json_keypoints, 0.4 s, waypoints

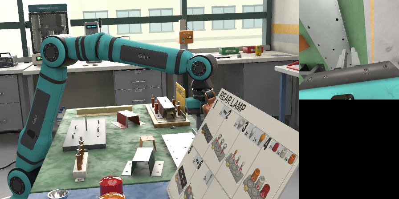R 817 -173 63, 0 0 -100, 96 29 0, 14. Camera 869 -1365 442, -18 96 -21, 98 18 -4
{"arm": {"points": [816.7, -172.9, 182.5, 800.3, -178.0, 62.6, 832.8, -168.1, 62.5]}}

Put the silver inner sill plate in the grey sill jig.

{"arm": {"points": [816.8, -171.4, 146.9, 800.5, -177.0, 27.0, 833.0, -167.1, 26.9]}}
